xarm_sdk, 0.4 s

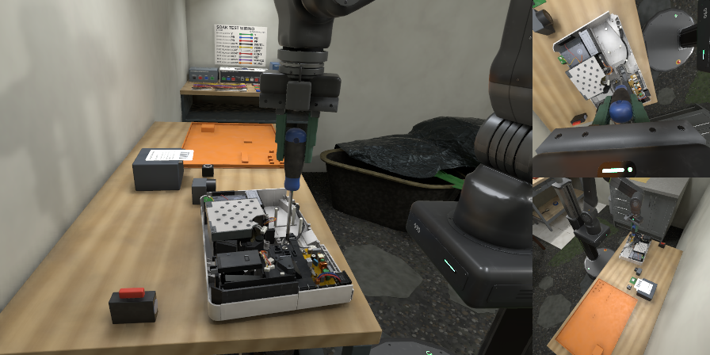R 487 49 209, -1 -1 -100, -98 19 1, 32. Camera 566 523 379, -7 -91 -41, -100 6 5
arm.set_servo_cartesian([486.7, 49.2, 209.1, 179.6, -0.4, -100.9])
arm.set_gripper_position(249)

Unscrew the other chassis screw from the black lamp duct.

arm.set_servo_cartesian([487.2, 49.4, 202.8, 179.6, -0.4, -100.7])
arm.set_gripper_position(177)
